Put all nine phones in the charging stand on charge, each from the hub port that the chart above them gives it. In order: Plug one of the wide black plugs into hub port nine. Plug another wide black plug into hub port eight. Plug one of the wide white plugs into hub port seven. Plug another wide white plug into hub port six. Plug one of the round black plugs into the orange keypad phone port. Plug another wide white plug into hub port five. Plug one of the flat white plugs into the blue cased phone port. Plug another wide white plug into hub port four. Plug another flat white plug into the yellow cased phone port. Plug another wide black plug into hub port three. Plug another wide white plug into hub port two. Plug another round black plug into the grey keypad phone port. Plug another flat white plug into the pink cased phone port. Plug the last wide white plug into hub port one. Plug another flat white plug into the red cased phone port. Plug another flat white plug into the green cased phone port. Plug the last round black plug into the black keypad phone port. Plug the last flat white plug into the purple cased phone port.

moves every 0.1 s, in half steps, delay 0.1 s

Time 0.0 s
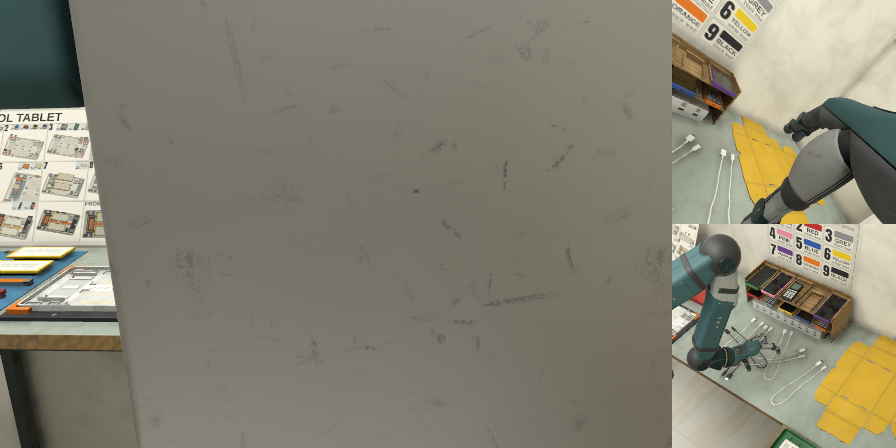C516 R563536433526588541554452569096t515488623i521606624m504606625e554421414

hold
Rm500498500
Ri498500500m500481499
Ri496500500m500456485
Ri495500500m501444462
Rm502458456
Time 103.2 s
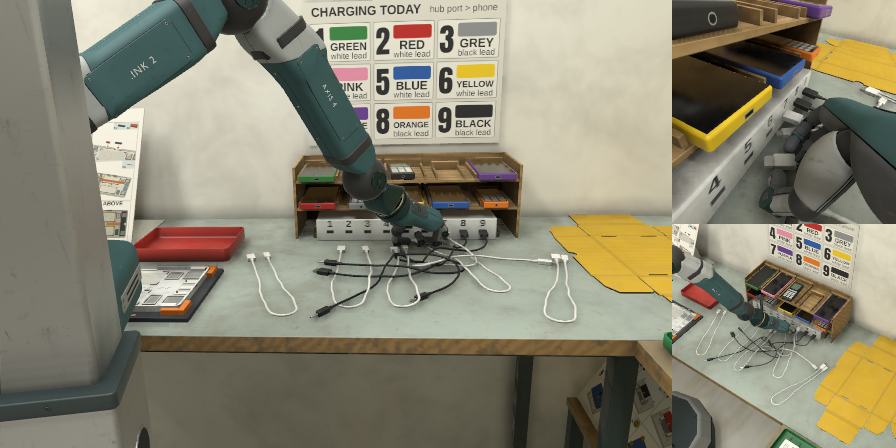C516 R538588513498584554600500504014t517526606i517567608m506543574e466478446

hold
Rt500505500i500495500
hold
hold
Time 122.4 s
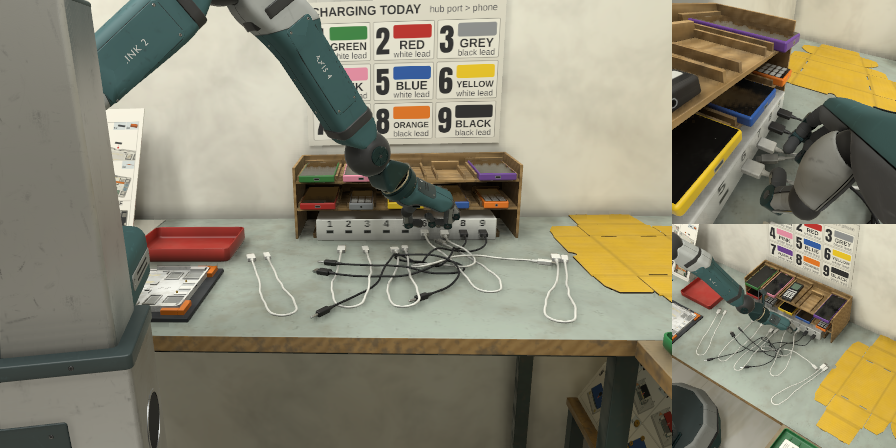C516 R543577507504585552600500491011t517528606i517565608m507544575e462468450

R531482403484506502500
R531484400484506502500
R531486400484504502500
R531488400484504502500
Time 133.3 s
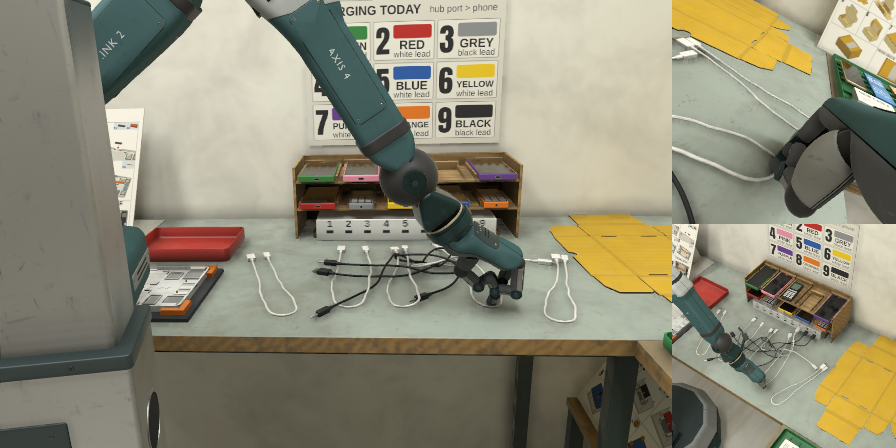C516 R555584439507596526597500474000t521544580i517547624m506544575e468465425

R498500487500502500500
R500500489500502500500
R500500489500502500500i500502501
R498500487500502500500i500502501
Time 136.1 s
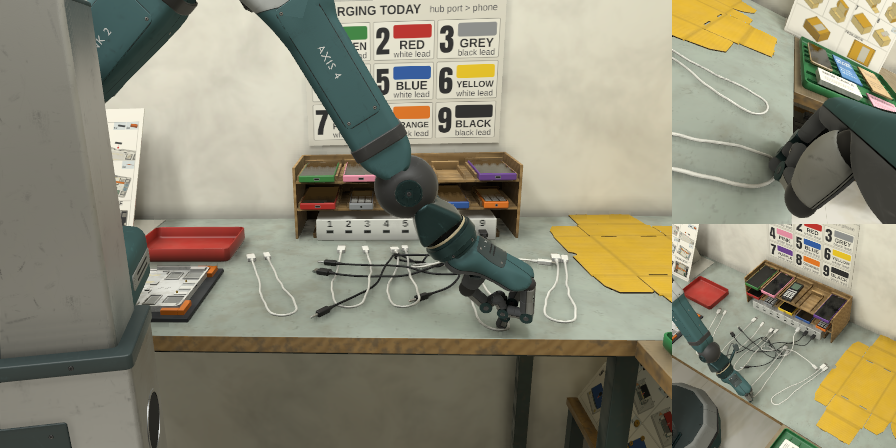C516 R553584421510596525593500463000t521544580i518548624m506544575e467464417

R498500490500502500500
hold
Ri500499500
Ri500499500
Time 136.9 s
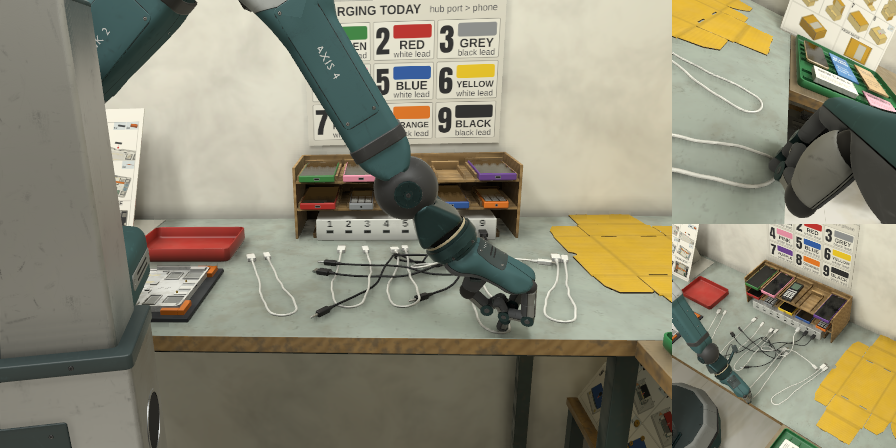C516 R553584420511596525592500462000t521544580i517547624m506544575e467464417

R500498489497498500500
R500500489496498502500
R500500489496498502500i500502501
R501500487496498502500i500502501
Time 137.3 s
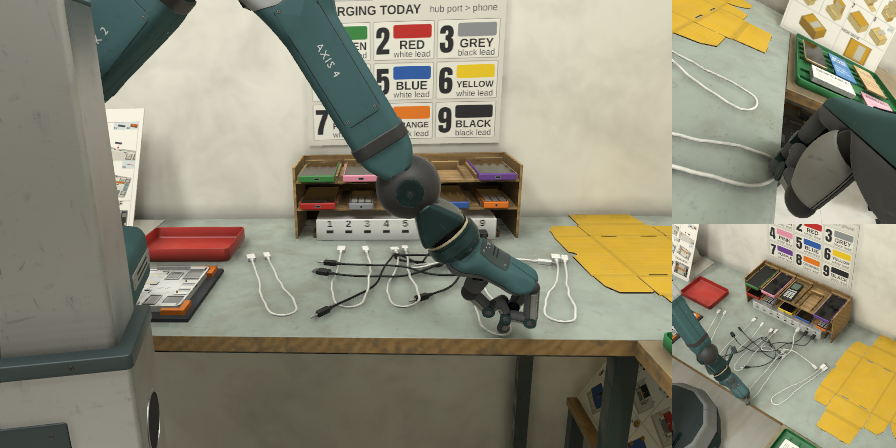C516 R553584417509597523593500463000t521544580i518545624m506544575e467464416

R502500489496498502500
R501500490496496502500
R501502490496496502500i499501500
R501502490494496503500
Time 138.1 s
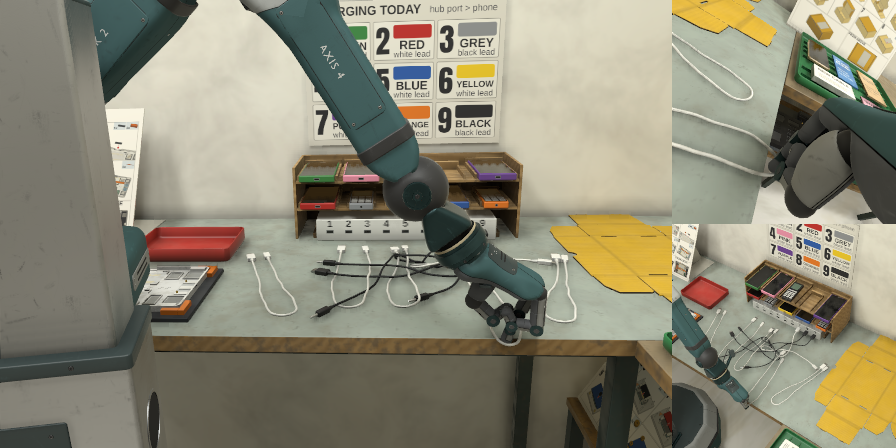C516 R553585413505599516595500470000t521544580i518545624m506544575e467465414

R500508492494494503500
R500508492496494502500i499504501
R498506490494494500500i499504501
R500506489496494502500
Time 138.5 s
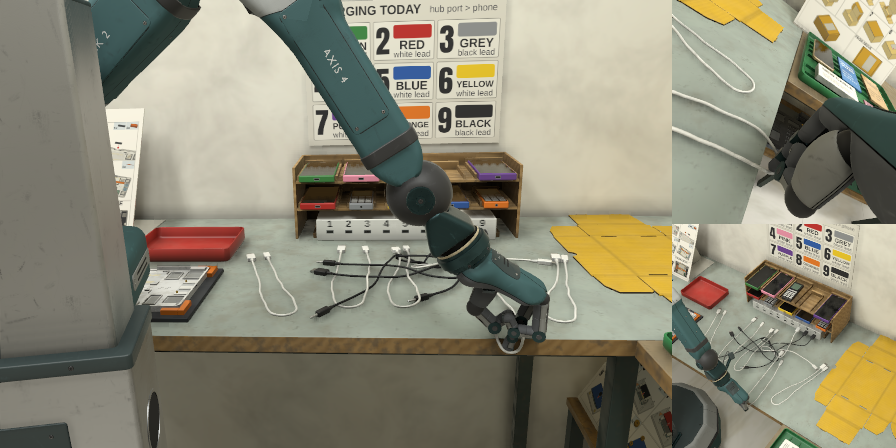C516 R553587411503599512597500475000t521544580i518546624m506544575e468466414

R500504489496496502500
R500504489496496502500i499505502
R500502489496496502500
R500502489496496502500i500502501
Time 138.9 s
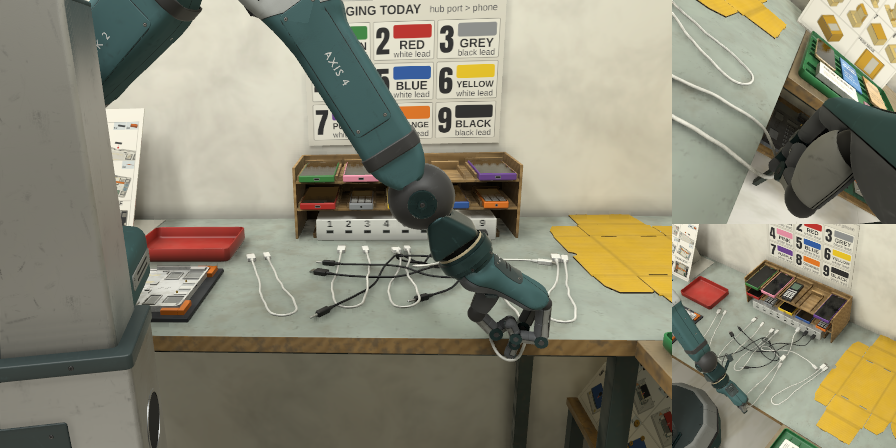C516 R552588409502600509597500477000t521544580i517547624m506544575e469466413

R498502490496496499500i500499500
R498502490496496499500
R500500489496496502500
R500500489496496502500
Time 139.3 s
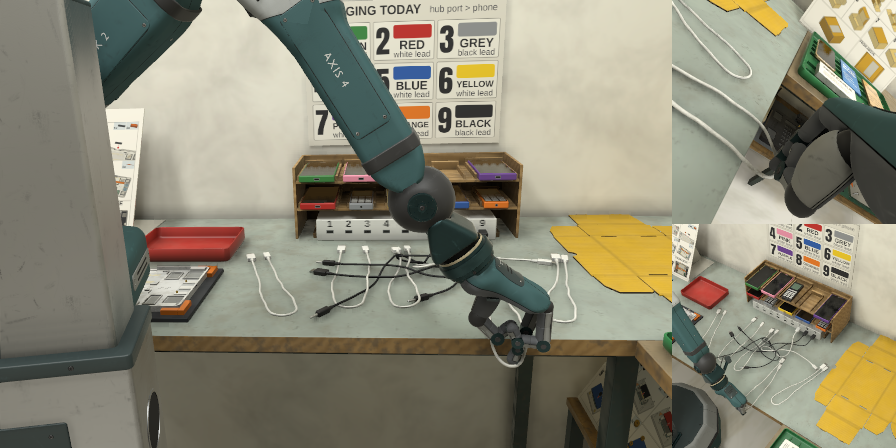C516 R552588406501600505598500481000t521544580i517548625m506544575e469466412

R500502489
R500502489497498500500
R500502489496496502500
R500502489496496502500
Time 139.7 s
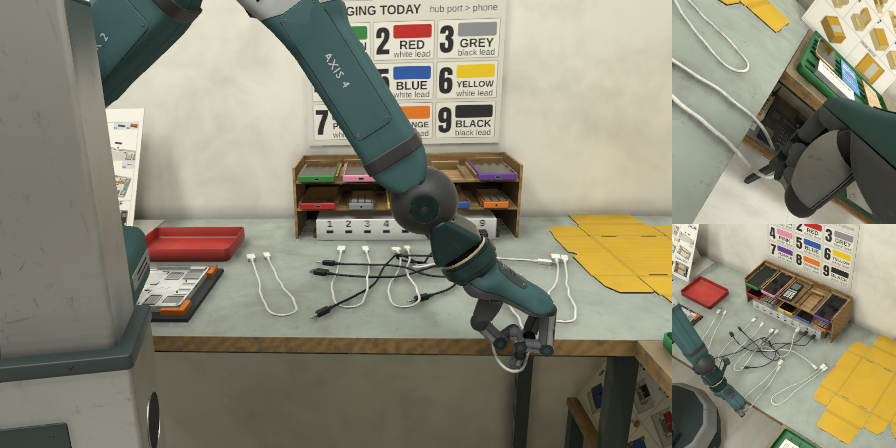C516 R552589404500600503599500483000t521544580i517548625m506544575e469467411

R500502489494496500500
R498502490496496499500
R498502490496496502500
R498502487496496502500
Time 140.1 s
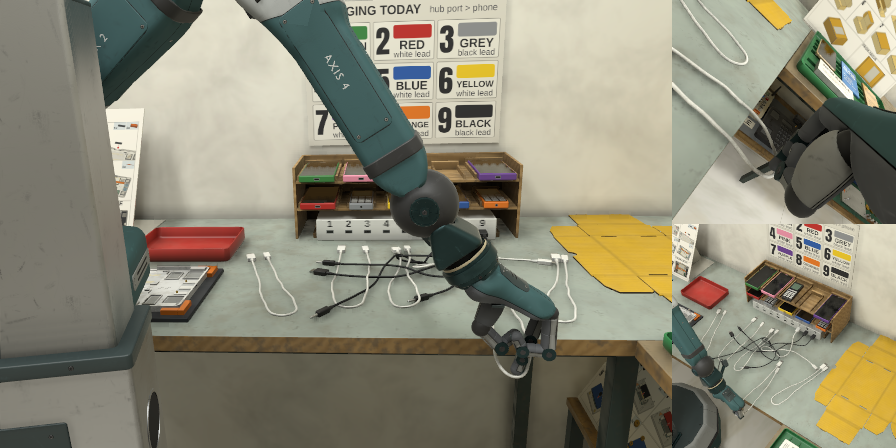C516 R552589402500600500599500486000t521544580i517548625m506544575e469467410

R498502487
R498502490497498500500
R500500494497498500500
hold
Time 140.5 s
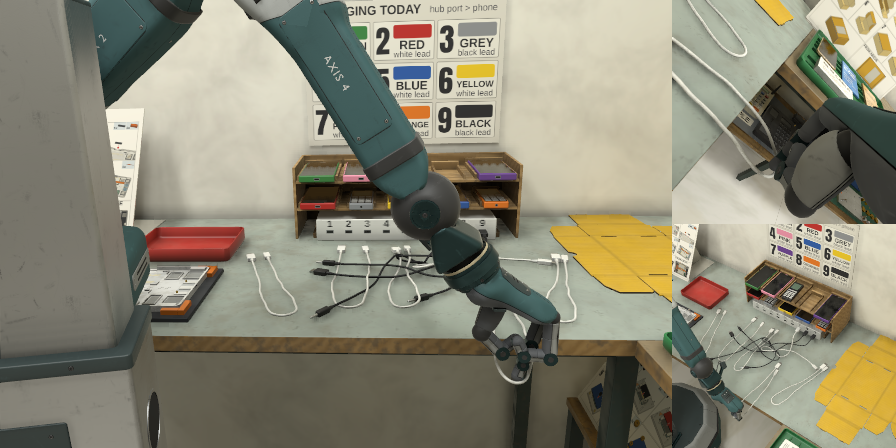C516 R552589399499600497599500488000t521544580i517548625m506544575e469467409

hold
R502492507503502500500
R502484513506506500500
R499476513507506498500
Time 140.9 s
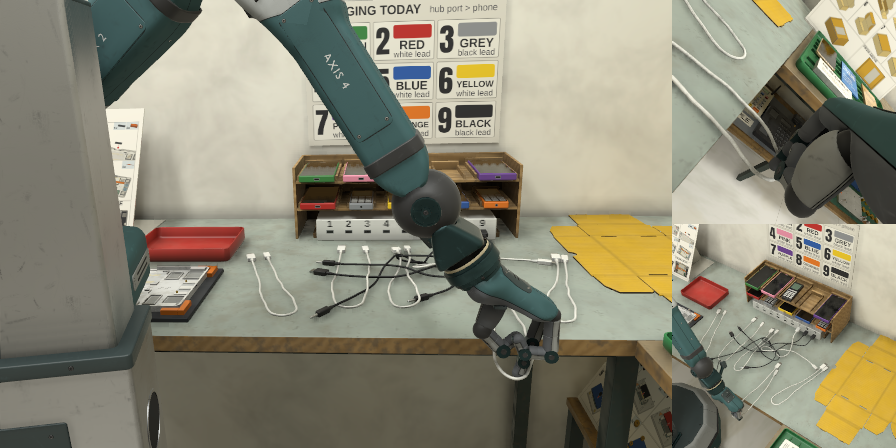C516 R552588400499600498599500487000t521544580i517548625m506544575e469467409

R499470510507506498500
R499462507507508498500
R496454507508510500500
R485448519513512498500
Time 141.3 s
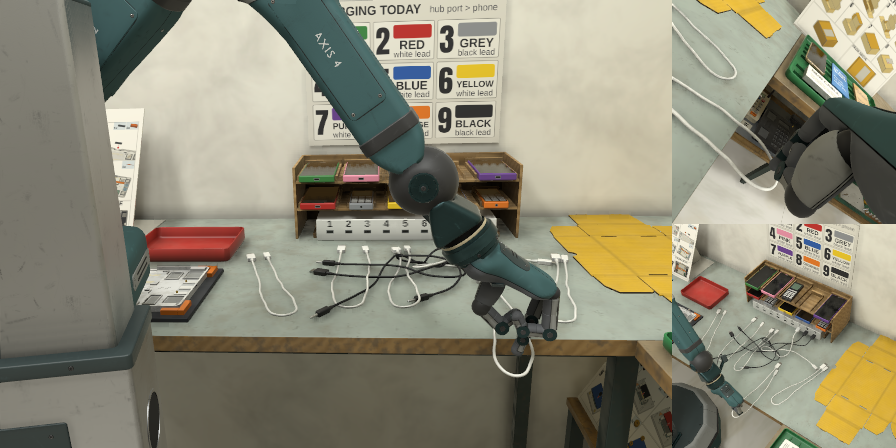C516 R552582402501600502598500482000t521544580i517548625m506544575e465463411

R473450535515516495500
R456466552518516495500
R448484564520514497500
R444492571521512495500
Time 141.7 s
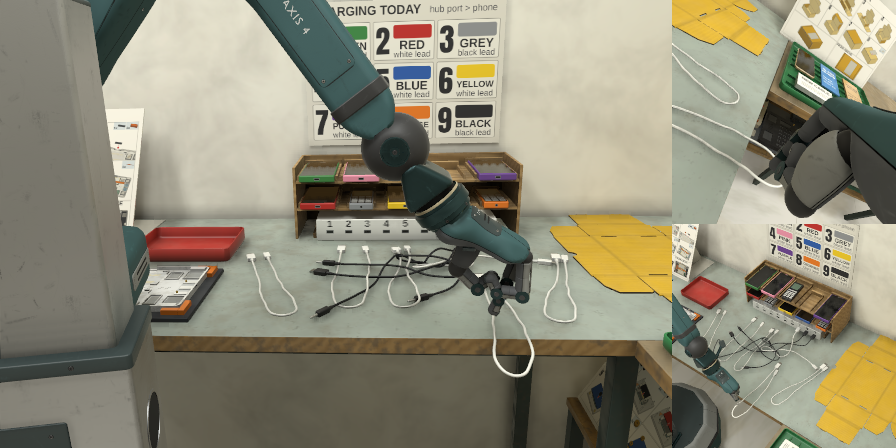C516 R545572411505599515595500470000t521544580i517548625m506544575e457456414

R443494575520512494500
R440492578521510492500
R439492580521508492500
R437494581521504492500
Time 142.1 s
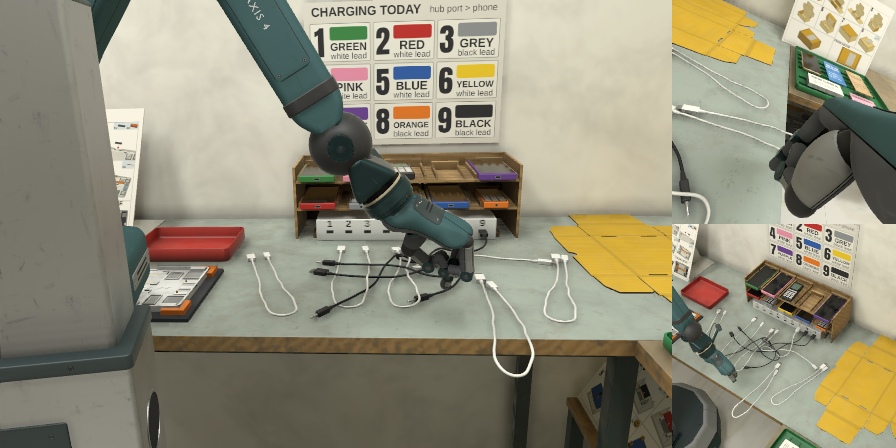C516 R533570427512595529593499462000t521544580i517548625m506544575e448450419

R437496581521502492500
R439494580520500494500
R443494575520498494500
R452494562517498494500
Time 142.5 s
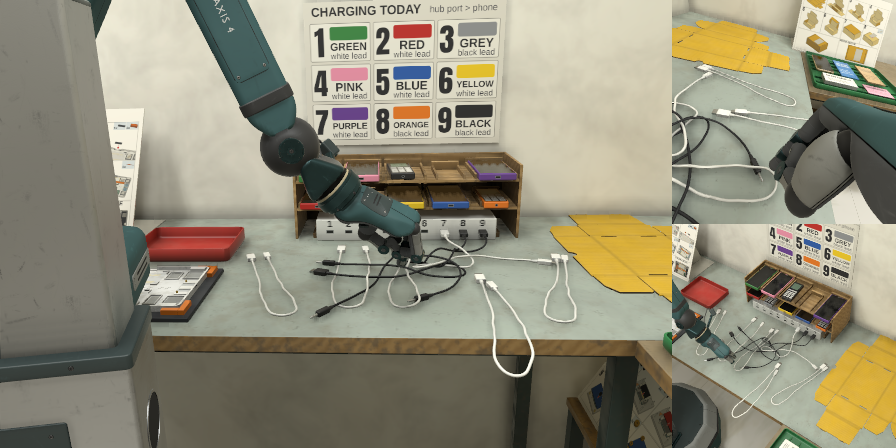C516 R520569444518589542592500461000t521544580i517548625m506544575e441447423

R466494548513498495500
R482498527
R493500513
R499500504501500501500
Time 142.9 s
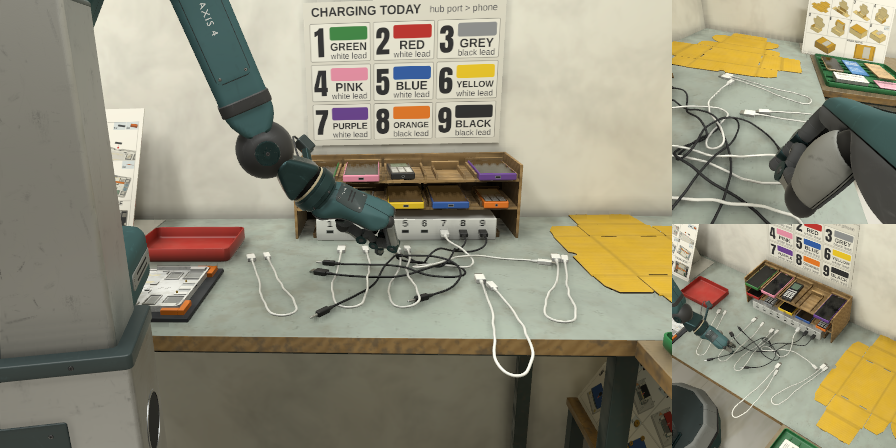C516 R514568452520585549593500462000t521544580i517548625m506544575e438446426

hold
hold
Rt500500508i499508502
Rt498492529i497527504
Rt496468543i498542503
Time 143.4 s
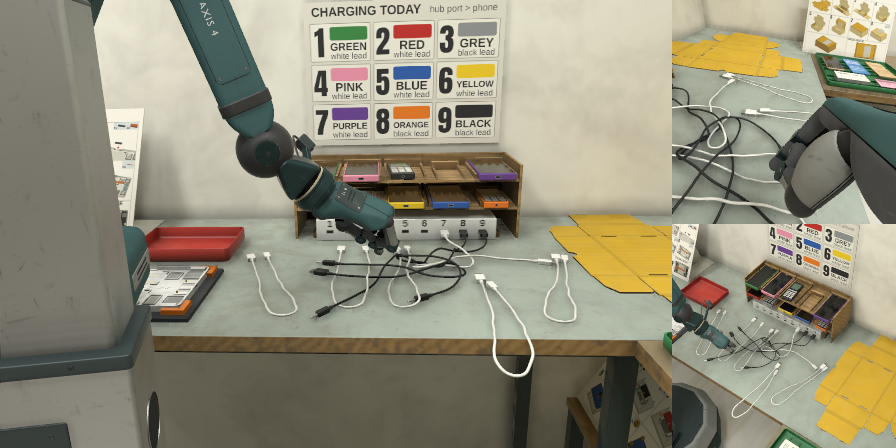C516 R514568452520585549592500462000t521544582i517549625m506544575e438446426

Rt495449535i498543499
Rt497454516i501533495
Rt499470501
Rt500487498
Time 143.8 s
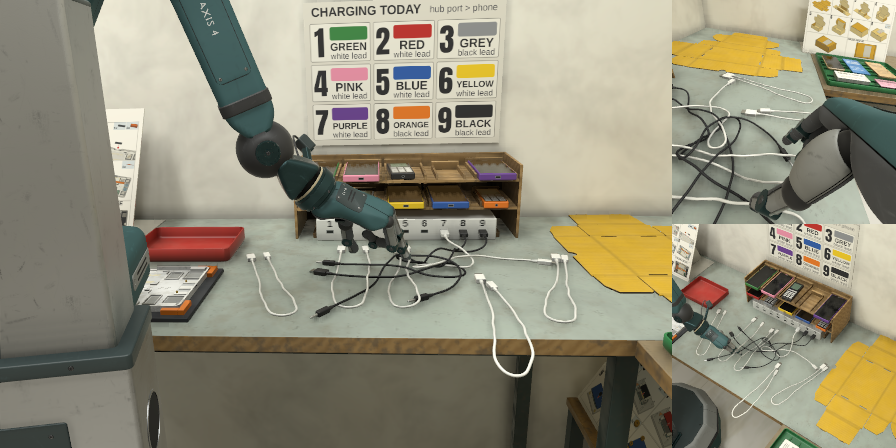C516 R514568452520585549592500462054t516501625i515595627m506544575e438446426

Ri500506498
hold
R502502504t499505501i499494500
R504508525501496499500t499515501i499487501
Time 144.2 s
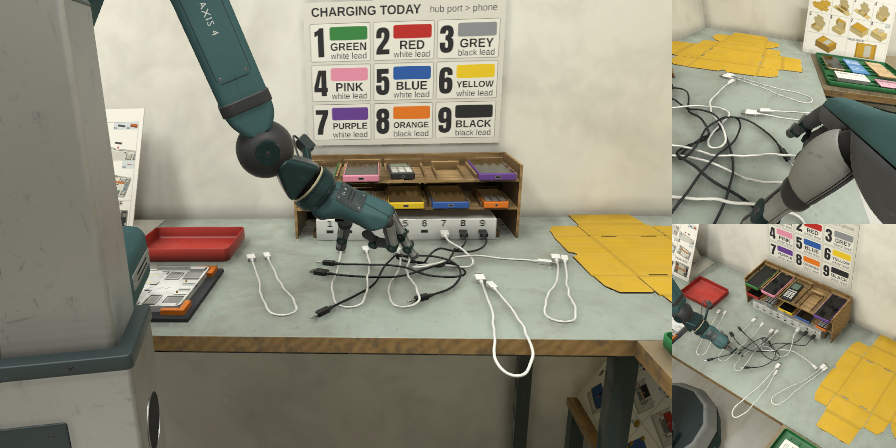C516 R514568452520585549592500462070t516488623i515603625m506544575e438446426

R510514551504492498500t500515499i500488500
R514522573507488498500t500513496
R515526586508488497500t500510490i500493489
R516526591510488495500t500511484i501489482
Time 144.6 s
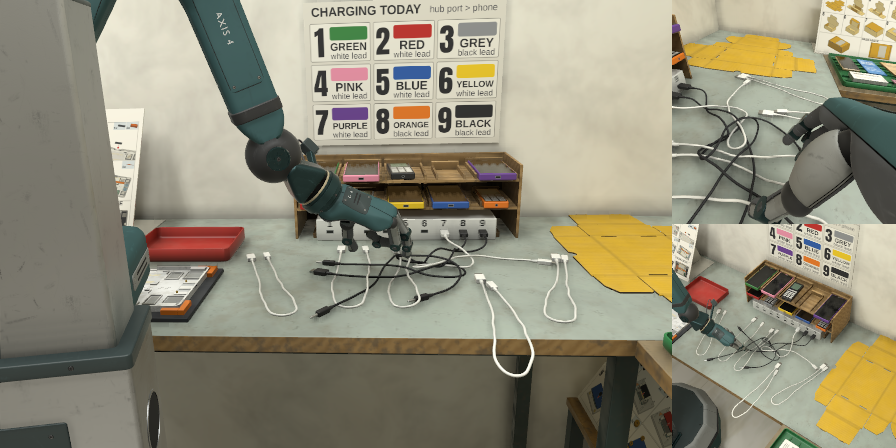C516 R516571462518583552594500467048t515504623i515590625m506544575e443449430

R516526594508488497500t501510486i501490484
R514526593510488498500t501511491i501491491
R511526590510488498500t501511497i501490498
R508520576508490497500t501512499i501488500
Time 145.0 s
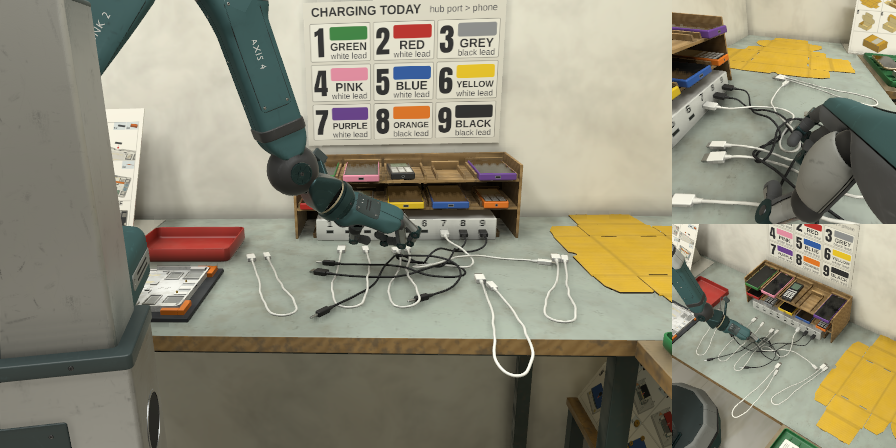C516 R520576481514579559597500476028t516517607i516577608m506544575e452456440

R506514558507494498500t500503499i501496499m500500499
R502508532t500498500i501496500
R500504511t500501500i500497499
Rt500504498i502489496m500500498
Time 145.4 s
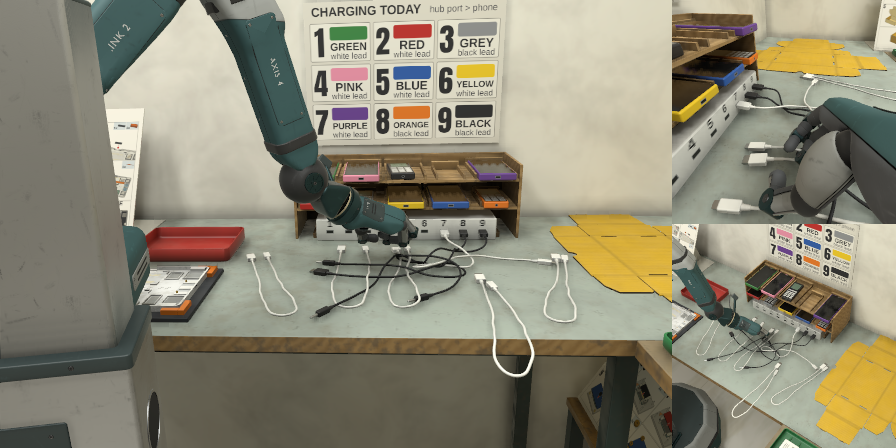C516 R521580494512576563598501481016t517525606i517568607m506544574e456461446

Rt500501500i500499500m500500501
Rt500503499i500497499m500500501
Rt501501501i499504502
R499498501
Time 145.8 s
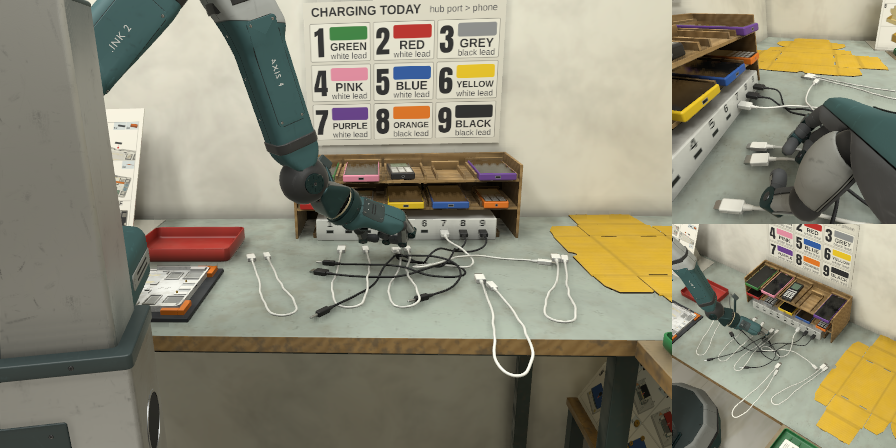C516 R521580494512576564598501481011t517527606i518562606m506544573e456461447

hold
hold
hold
R517514514499498499500
R531528526
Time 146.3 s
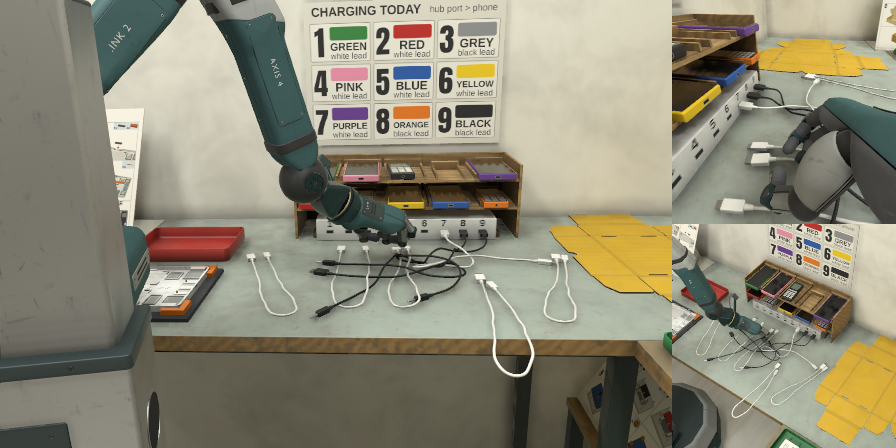C516 R521580494512576564598501481011t518529606i518565607m506544574e456461447

R531536526499498499500
R523536522499498499500
R511526521500498500500
R502514521500496500500
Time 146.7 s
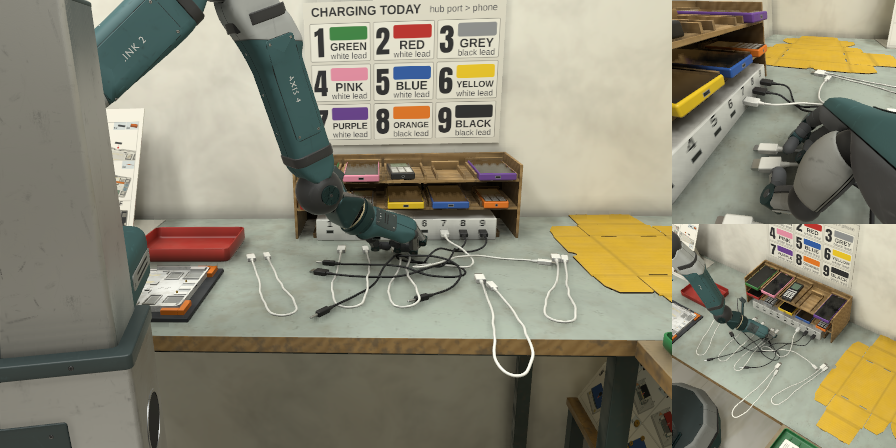C516 R527587499511577563599500483011t518529606i518565607m506544574e462468451

R499506513
hold
hold
R500502500t499498500i499504501
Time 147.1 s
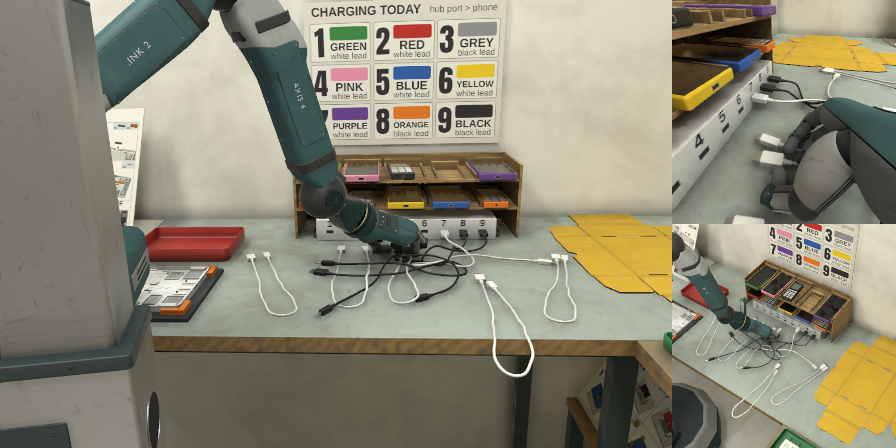C516 R527588502511577563599499484010t518529606i518564607m506544574e463469453

R501500501i499504502
R503500506i499505502
R503500511
R502502513i499503501
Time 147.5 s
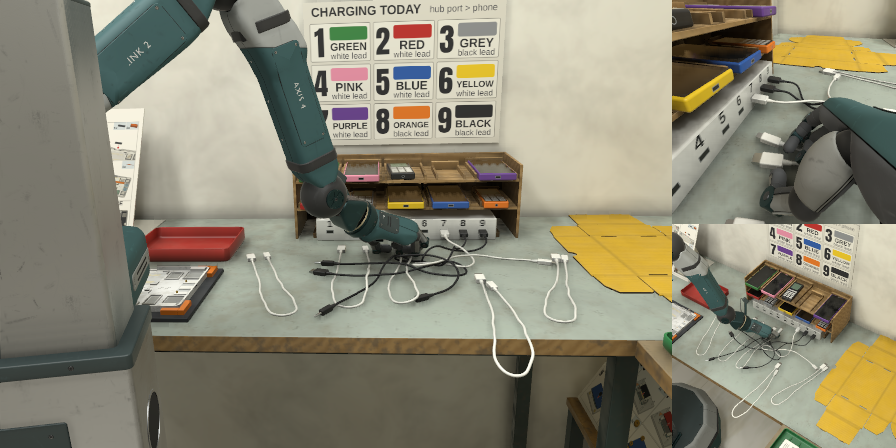C516 R528588502511577563599499484013t517527606i517567608m506544574e463469453

R502504513500498500500
hold
R500504506
hold
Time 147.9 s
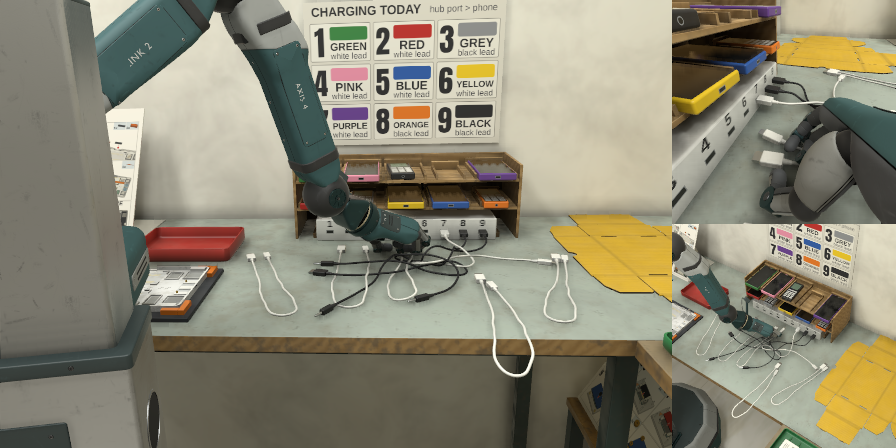C516 R528588504510577563599499485014t517527606i517569608m506544574e463470453

Ri499500500
hold
hold
hold
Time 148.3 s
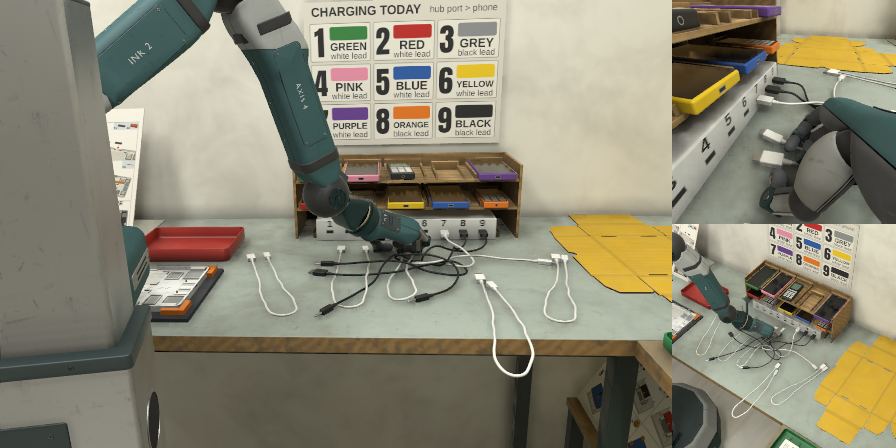C516 R528588504510577563599499485014t517527606i517568608m506544574e463470453

R500500503493496502500t500499501i499500501
R500498503484490502500i500499501
R500498503482488502500
R500498503482488502500
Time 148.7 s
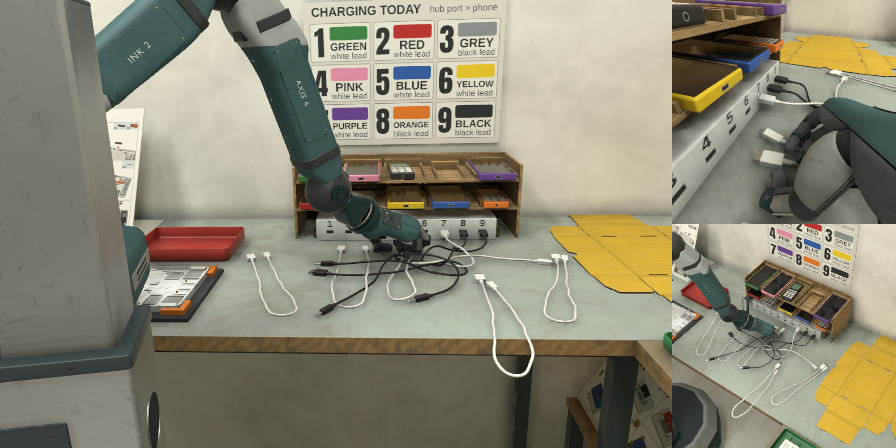C516 R529588504508580560599499489015t517526607i517568608m506544574e462469453

R502498507487492502500
R503498511496496502500t500501500
R503500511501500501500
R502502510503502500500i500499499
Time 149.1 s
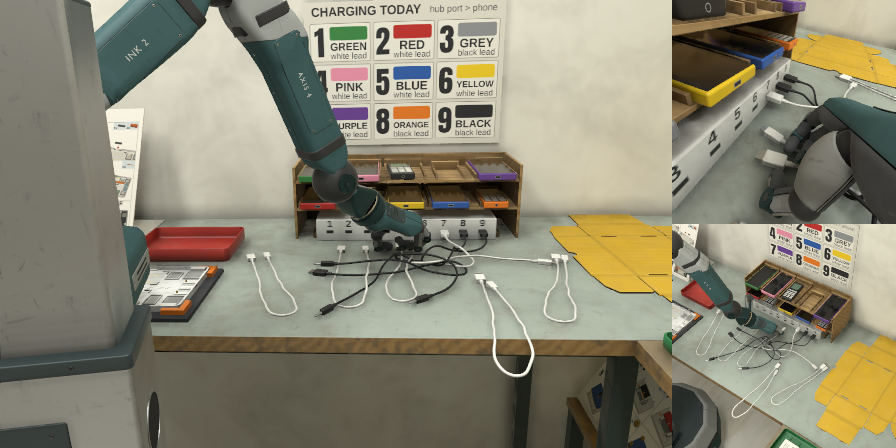C516 R529588505503585553600500495015t517526607i517567608m506544574e461468453

R502504507
R500506503501500499500
hold
hold
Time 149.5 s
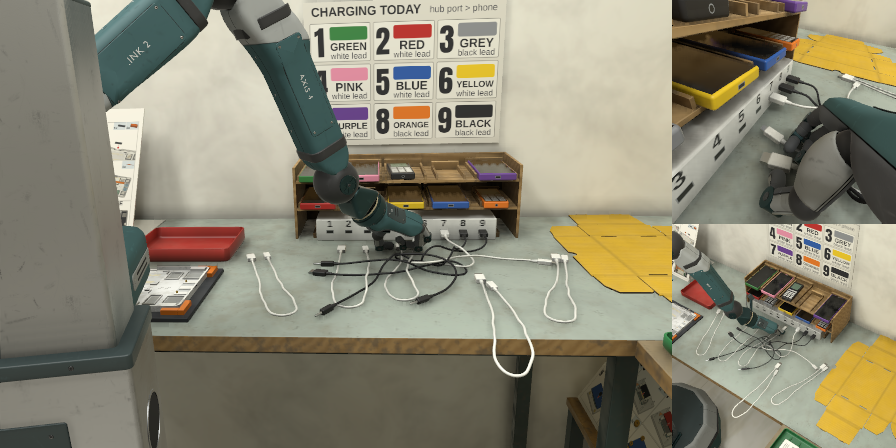C516 R529588507503584554600500494013t517527607i517567607m506544574e462469454

Ri500500501
Rt500499500
Ri500501501
Rt499499499
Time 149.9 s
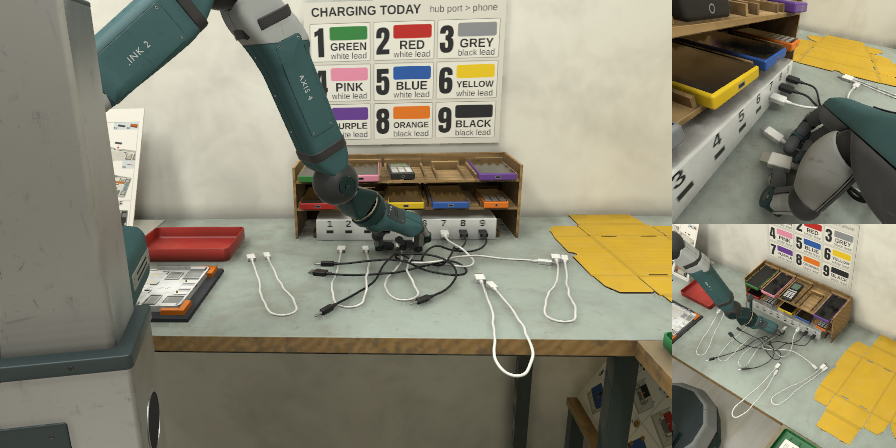C516 R529588506504584554600499495013t518527607i517567608m506544574e462469454

Rt500503499i500497500
Rt500505500i500495500
hold
Ri500495500
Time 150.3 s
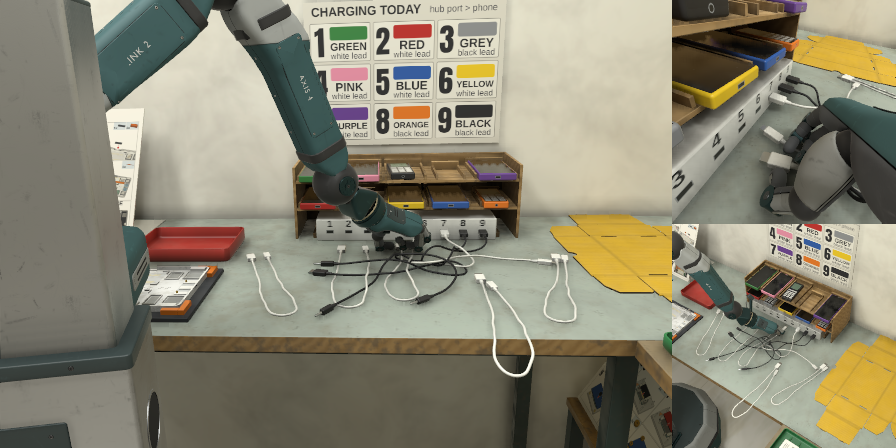C516 R529588506504584554600499495011t517529606i518565608m506544574e462469454

Rt500502500i501495500
Ri501495500
Rt500497500i501495500
Rt501505497i501494497m500500499
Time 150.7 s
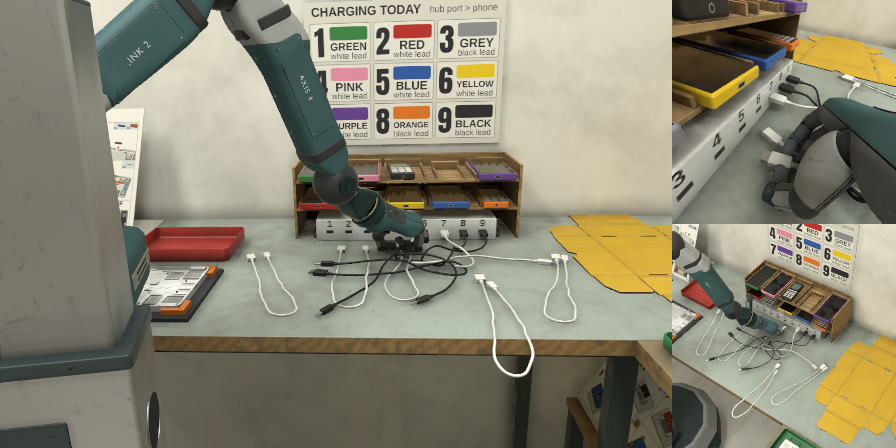C516 R529588507504584554600499495005t518532606i518560608m506544574e462469454

Rt501514494i502487493m500500497
Rt502521489i503483488
Rt502521489i504482488m500500497
Rt502521488i504481488m500500497
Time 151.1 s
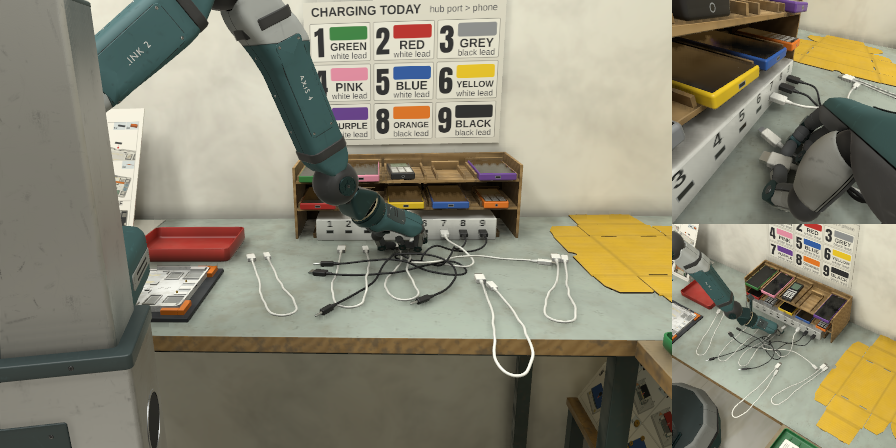C516 R529588507504584554600499495004t518532606i518559608m506544572e462469454

Rm500500497
Rm500500497
R501502501
R500486500501502501500i504480487m500500497
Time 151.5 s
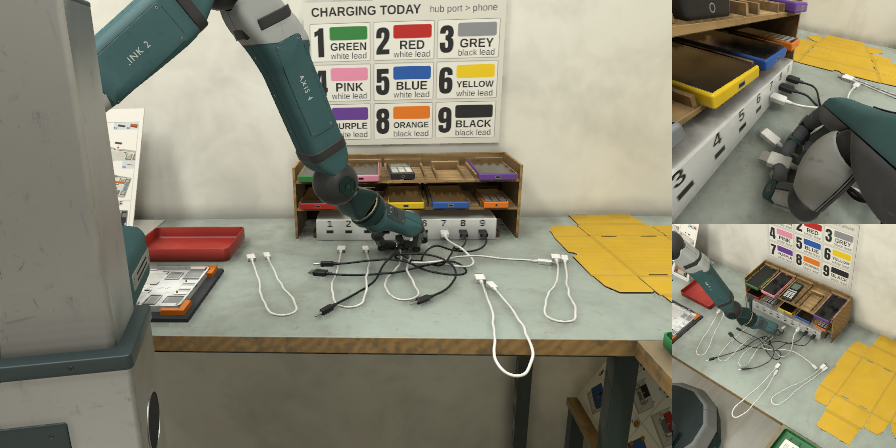C516 R529588507504584554600499495004t518532607i519559608m506544569e462469454

R501468499
R516456498503504500500t502521487m500500497
R532456498503506500500
R551478501500506500500
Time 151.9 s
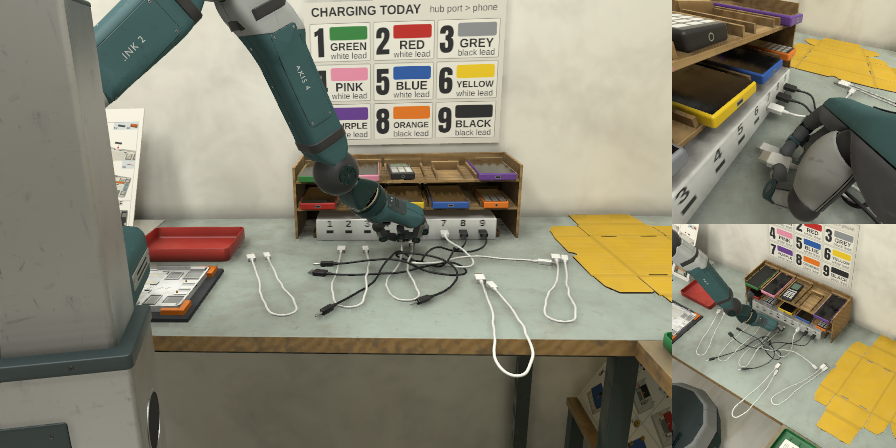C516 R530582506504583555600500493004t518533607i518559609m506544565e460466452

R560508504500504500500m500501498
R547524511
R525526520
R508516518500498500500
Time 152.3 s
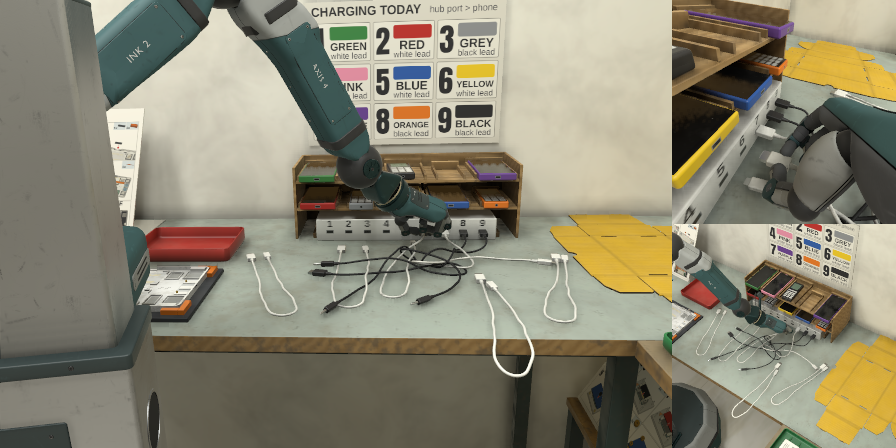C516 R541582508506583555599500490004t519533607i518559609m506545563e464470452

R502506507
hold
hold
hold
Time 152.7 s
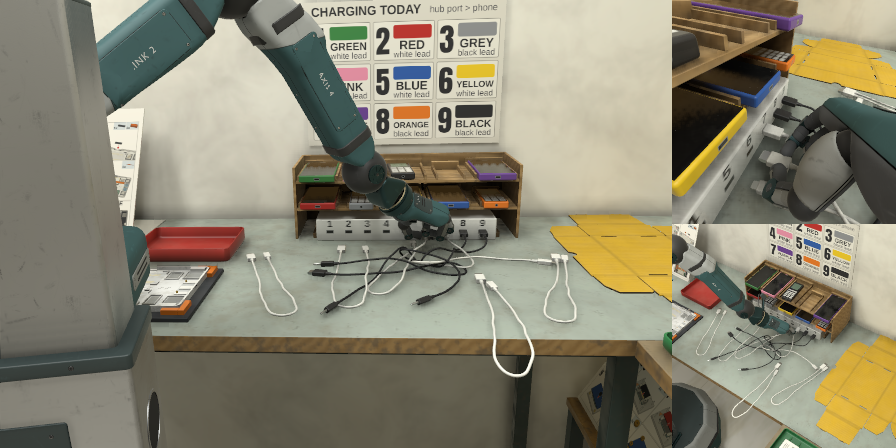C516 R542584510505583555600500490004t519533607i518559609m506545563e465472453

hold
hold
hold
R500500503500498494500
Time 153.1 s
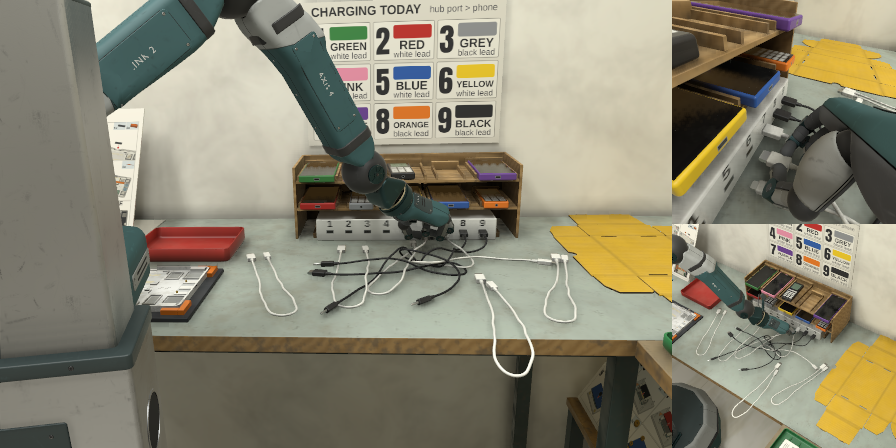C516 R542584510505583555600500490004t519533607i518559609m506545563e465472453

R500500508501494490500
R500500511501494490500
R500500511501496493500
R502500510
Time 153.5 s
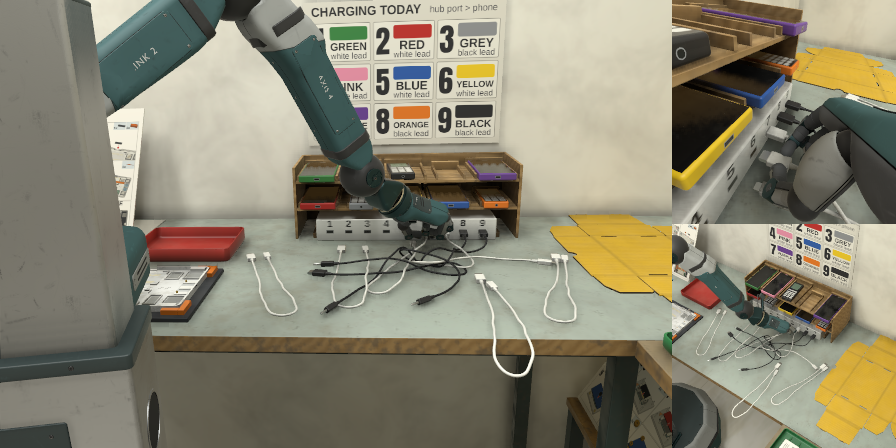C516 R542584511508583556600495493004t519533607i518559609m506545563e465473454

R500500508500498500500
R499500510
R499500510500498500500
R499502510
